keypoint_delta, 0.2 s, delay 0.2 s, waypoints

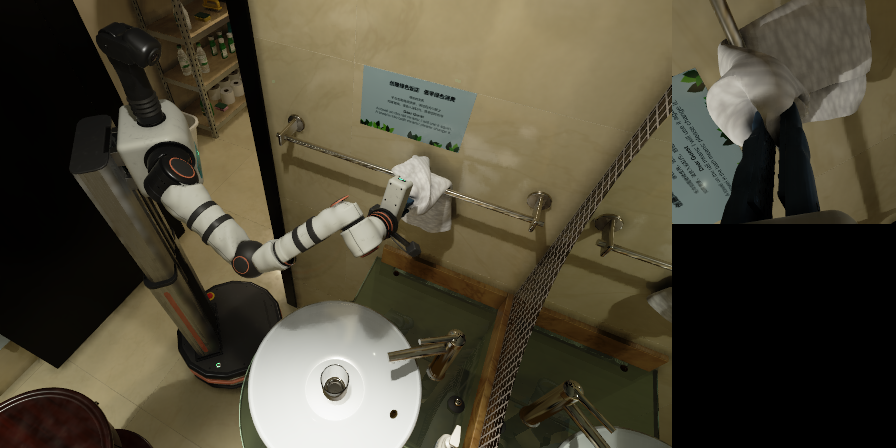R 172 687 620, 57 36 74, -22 93 -28, 9. Camera 1180, 0 77 64, 100 0 0

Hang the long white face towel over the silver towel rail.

R501511498498509498501494502
